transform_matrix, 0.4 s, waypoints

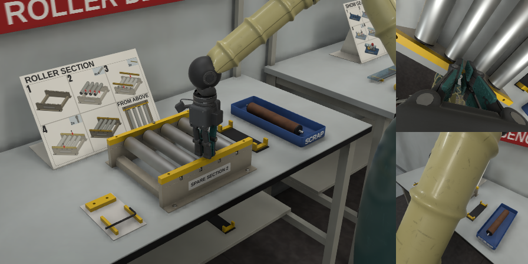R 642 53 115, -1 1 -100, 9 -100 -1, 8. Camera -58 959 783, 55 -69 -47, -78 -62 -1
matrix: 0.996 0.090 -0.009 0.642 0.090 -0.996 0.007 0.053 -0.009 -0.008 -1.000 0.115; gripper: 0.008

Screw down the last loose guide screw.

matrix: 0.642 -0.766 -0.001 0.639 -0.766 -0.642 0.002 0.042 -0.002 -0.001 -1.000 0.117; gripper: 0.000
